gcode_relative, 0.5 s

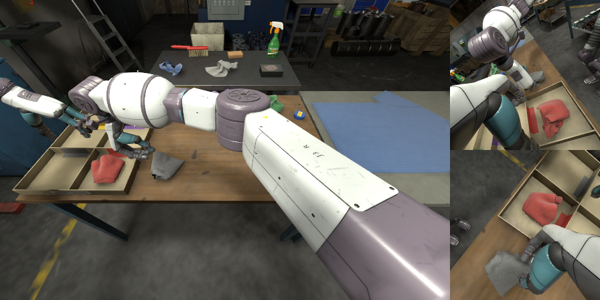R 622 306 893, 2 -71 -70, -2 70 -71, 28, tips 21 34 153, 30 82 154, 6 82 155. L 624 544 990, 0 0 -100, -17 98 0, 92, tips 21 -2 153, 30 -114 155, 6 -114 154. Base. Head 0 50. Camera 205 0 1409, 64 0 -77, 0 -100 0

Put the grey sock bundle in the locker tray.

T1 G91 G1 X-1.5 Y-4.5 Z3.6 A1.5 B0.0 C-1.0 S32.1
T2 G91 G1 X0.0 Y0.0 Z0.0 A0.0 B0.0 C0.0 S91.9
